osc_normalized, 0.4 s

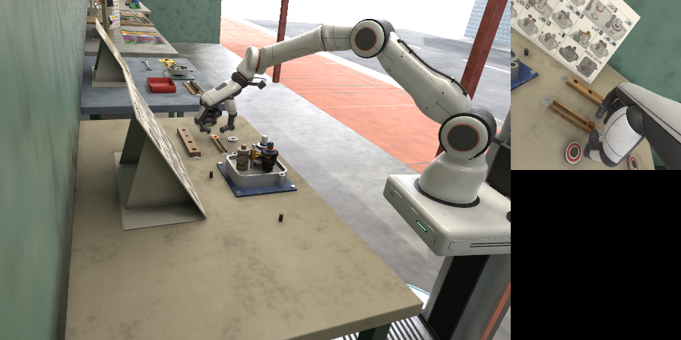R 671 -456 26, 2 0 -100, 98 19 2, 15, tips 24 41 155, 24 93 157, 9 62 105, -14 57 94, -30 55 84. Base. Camera 783 817 534, -19 -87 -45, -98 16 9

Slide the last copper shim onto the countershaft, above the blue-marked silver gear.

[0.002, 0.000, -0.064, -0.011, 0.008, 0.000, 0.78, 0.000, 0.000, 0.000, 0.000, 0.000, 0.000, 0.000, 0.000, 0.000, 0.000, 0.000, 0.000, 0.000, 0.000, 0.000, 0.000, 0.000, 0.000]
